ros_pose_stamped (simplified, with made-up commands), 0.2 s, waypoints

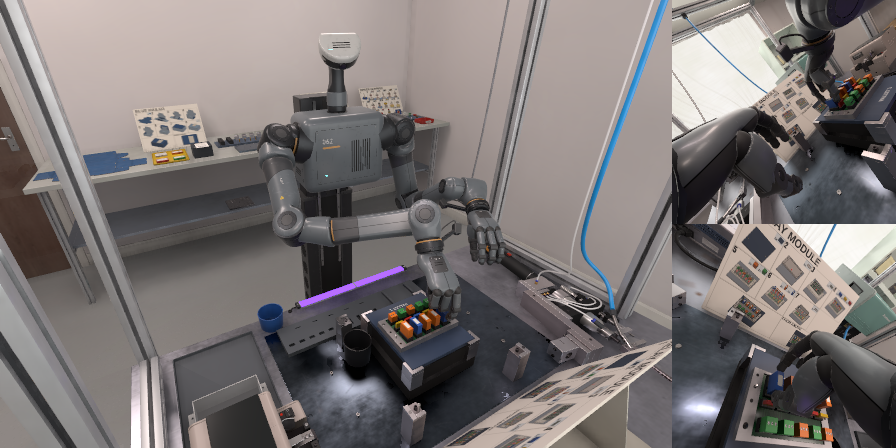R 650 3 136, 1 -2 -100, 98 -19 1, 15, tips 15 25 123, 26 69 125, 6 45 63, -14 43 56. L 549 205 163, 42 -20 -88, -81 35 -47, 55, tips 17 -11 124, 27 -82 125, 6 -83 125, -16 -84 121. Base. Camera 1126 -445 692, -82 33 -47, 38 92 -3
right_pose: {position: {x: 0.6497, y: 0.0028, z: 0.1356}, orientation: {x: 0.772, y: 0.635, z: -0.001, w: 0.010}}
right_gripper: {position: 0.0152}
right_thumb: {thumb_x: 0.0148, thumb_y: 0.0252, thumb_z: 0.1231}
right_index: {index_x: 0.0255, index_y: 0.0690, index_z: 0.1245}
right_middle: {middle_x: 0.0056, middle_y: 0.0447, middle_z: 0.0633}
right_ring: {ring_x: -0.0136, ring_y: 0.0428, ring_z: 0.0562}
left_pose: {position: {x: 0.5494, y: 0.2047, z: 0.1629}, orientation: {x: -0.533, y: 0.811, z: -0.207, w: 0.124}}
left_gripper: {position: 0.0551}
left_thumb: {thumb_x: 0.0169, thumb_y: -0.0111, thumb_z: 0.1239}
left_index: {index_x: 0.0268, index_y: -0.0824, index_z: 0.1248}
left_middle: {middle_x: 0.0056, middle_y: -0.0830, middle_z: 0.1246}
left_ring: {ring_x: -0.0159, ring_y: -0.0835, ring_z: 0.1211}
base: {forward: 0.0000, left: 0.0000, turn_left: 0.000}

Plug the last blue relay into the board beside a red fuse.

right_pose: {position: {x: 0.6496, y: 0.0001, z: 0.1524}, orientation: {x: 0.772, y: 0.635, z: -0.001, w: 0.011}}
right_gripper: {position: 0.0182}
right_thumb: {thumb_x: 0.0148, thumb_y: 0.0222, thumb_z: 0.1231}
right_index: {index_x: 0.0255, index_y: 0.0704, index_z: 0.1247}
right_middle: {middle_x: 0.0056, middle_y: 0.0448, middle_z: 0.0633}
right_ring: {ring_x: -0.0135, ring_y: 0.0428, ring_z: 0.0562}
left_pose: {position: {x: 0.5491, y: 0.2047, z: 0.1631}, orientation: {x: -0.532, y: 0.811, z: -0.207, w: 0.125}}
left_gripper: {position: 0.0552}
left_thumb: {thumb_x: 0.0170, thumb_y: -0.0109, thumb_z: 0.1239}
left_index: {index_x: 0.0266, index_y: -0.0833, index_z: 0.1248}
left_middle: {middle_x: 0.0056, middle_y: -0.0827, middle_z: 0.1247}
left_ring: {ring_x: -0.0163, ring_y: -0.0839, ring_z: 0.1211}
